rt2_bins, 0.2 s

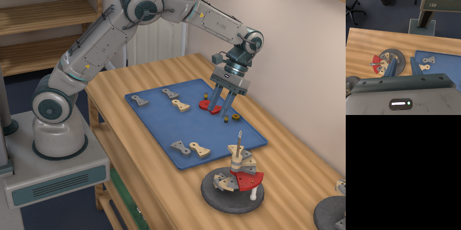R 495 -174 253, -47 -13 -87, -20 98 -4, 37. Base. Camera -186 -1152 1024, 40 73 -56, 89 -46 3

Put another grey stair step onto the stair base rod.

0 125 138 125 131 127 101 168 128 128 128
